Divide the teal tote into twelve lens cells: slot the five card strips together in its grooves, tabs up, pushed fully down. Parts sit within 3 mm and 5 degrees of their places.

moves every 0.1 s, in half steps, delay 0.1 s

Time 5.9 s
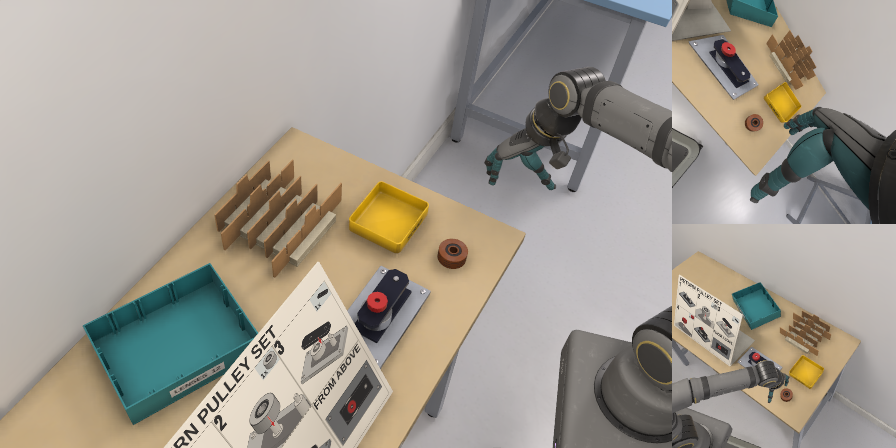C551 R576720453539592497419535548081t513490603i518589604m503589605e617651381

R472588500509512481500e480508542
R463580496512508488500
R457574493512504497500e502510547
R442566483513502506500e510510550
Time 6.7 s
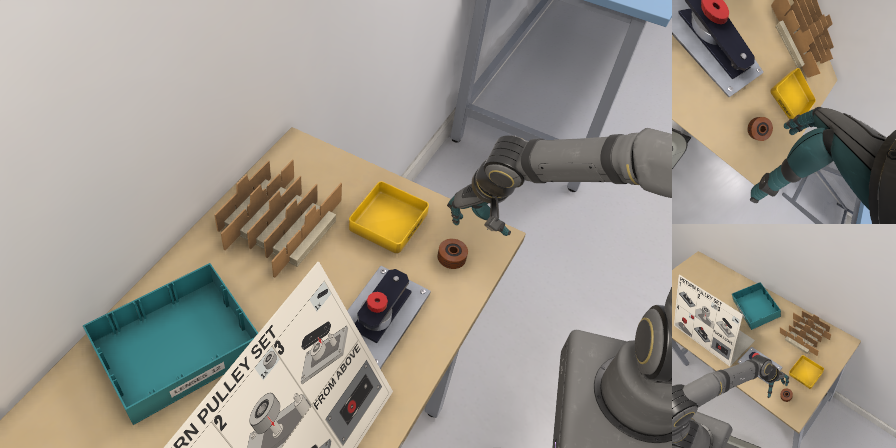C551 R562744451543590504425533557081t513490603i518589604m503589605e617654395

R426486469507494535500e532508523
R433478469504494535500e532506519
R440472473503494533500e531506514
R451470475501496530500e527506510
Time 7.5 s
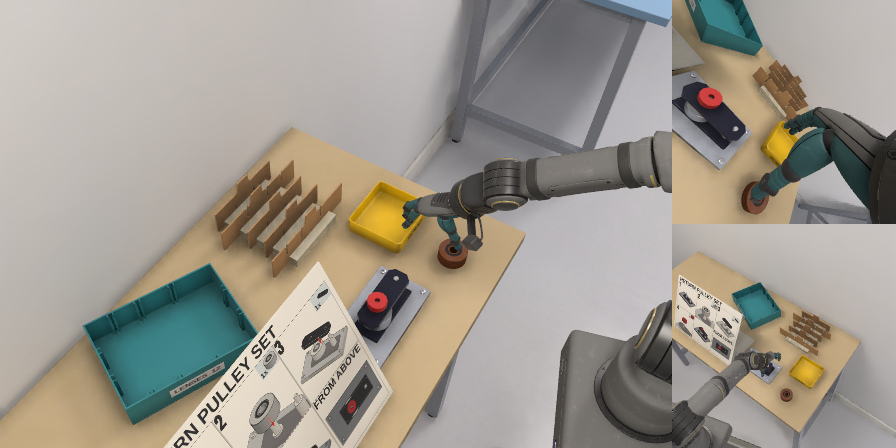C551 R540737441508599511416501554081t513490603i518589604m503589605e626656400

hold
hold
hold
B503499500
B512497500
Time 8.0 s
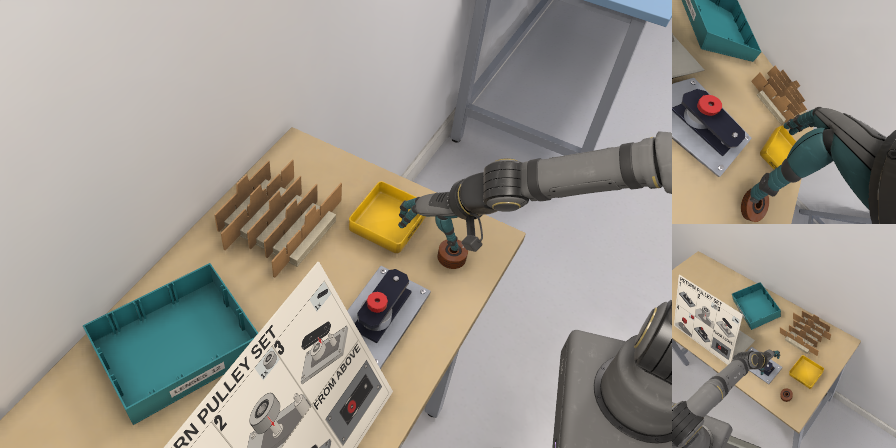C551 R539737440506599511415499553081t513490603i518589604m503589605e626656400

B525494500
B539491500
B551488500
B559486499
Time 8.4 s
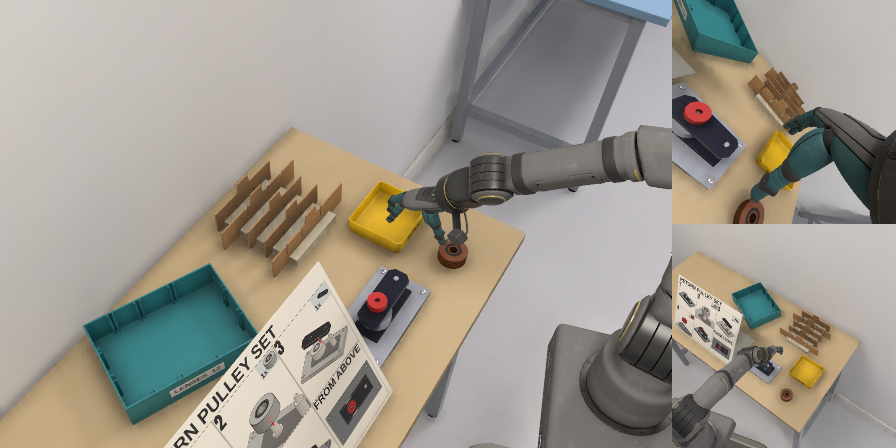C551 R532736444506599511415499553081t513490603i518589604m503589605e618656404

B564485499
B565485500
B564485500
B559486500
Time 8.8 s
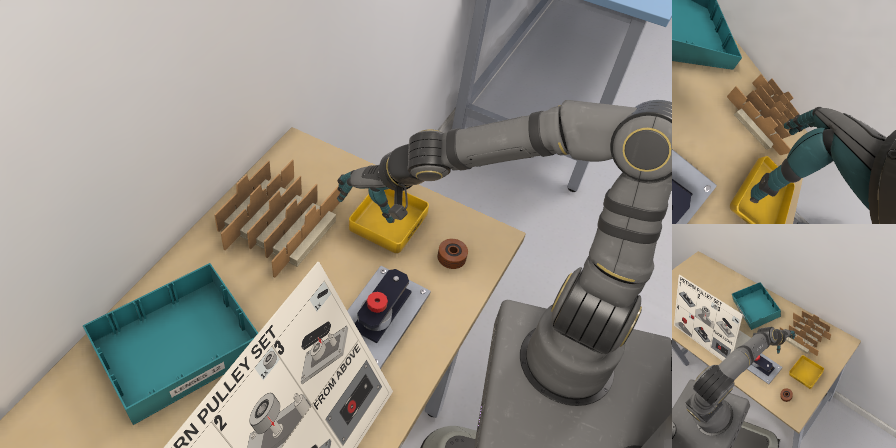C551 R506737458506599511415499553081t513490603i518589604m503589605e590656419

B551488500
B540491500
B527494500
B513497500
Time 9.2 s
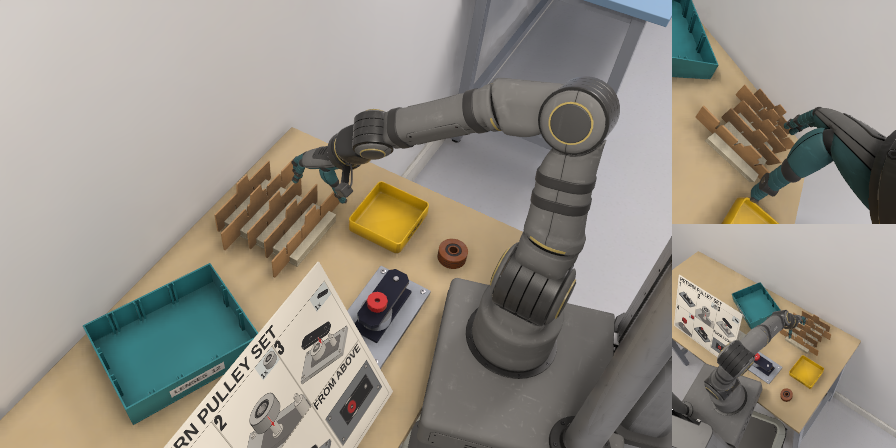C551 R489737468506599511415499553081t513490603i518589604m503589605e575656427

hold
hold
hold
hold
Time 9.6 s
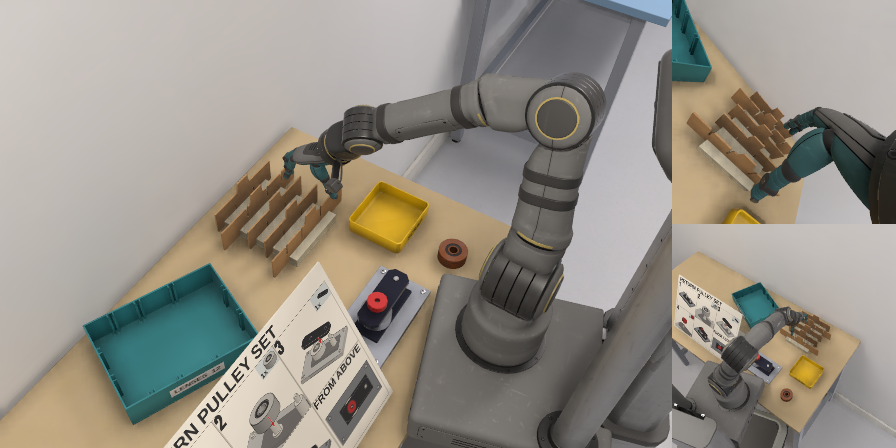C551 R488736468506599511415499553081t513490603i518589604m503589605e574656428

R498508504t500502501i500498501m500498500
R498516504t500507501i500493501m500492500
R497524506t500511501i500489501m500488500
R497526506t500513500i500488500m500488500
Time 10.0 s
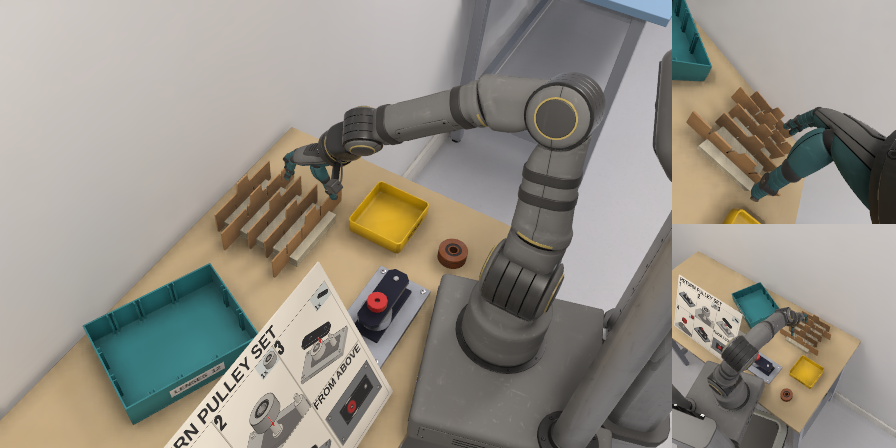C551 R487738469506599511415499553078t513494604i518584605m503585605e573656428

R497526506t500512500i500489500m500488500
R497526506t500512500i500489500m500488500
R498526508t500513500i500488500m500488500
R498528508t500513500i500489500m500488500
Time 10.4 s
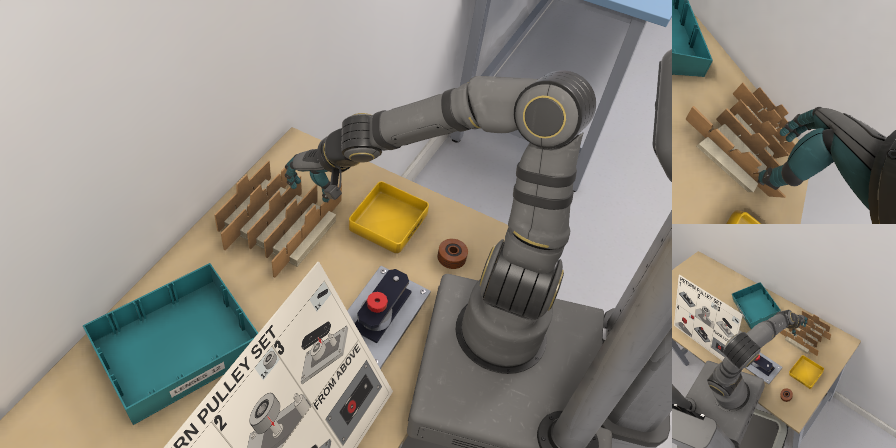C551 R487743470506599511415499553048t513509605i518570606m504570605e570656429

R498526508t500511500i500489500m500489500
R500528507t500506499i500495499m500498499
R499530505t500499500i500498500m500498500
R500536504t500502500i500498500m500497500
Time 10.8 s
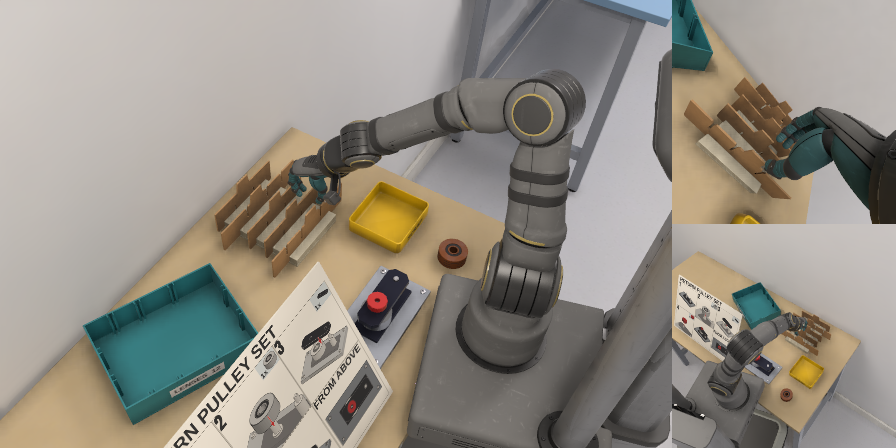C551 R487747471506599511415499553026t513520604i518559605m504559605e568657431

R498538501t501509498i500492499m500495499
R498536501t500501500i500498500m500499500
R498532501t500504499i500497499m500498499
R498528501t499497501i500503501m500500501
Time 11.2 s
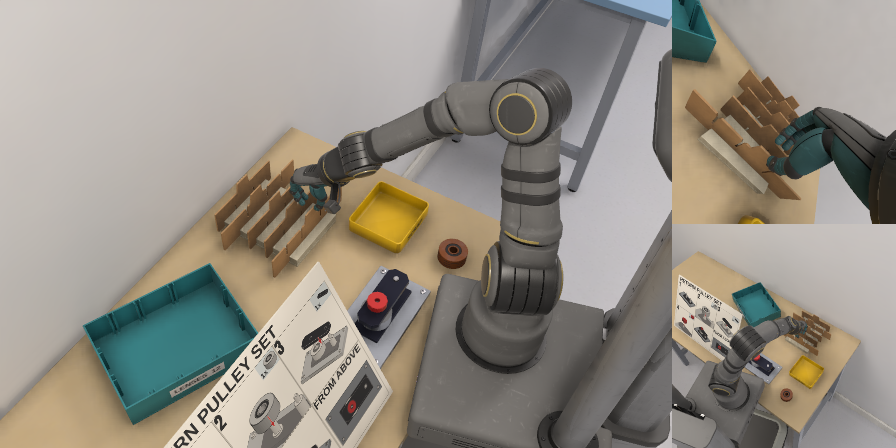C551 R487755472506599511415499553019t513524604i518555605m504557605e562658432

R498524501
R500520500
R500516500
R500514500
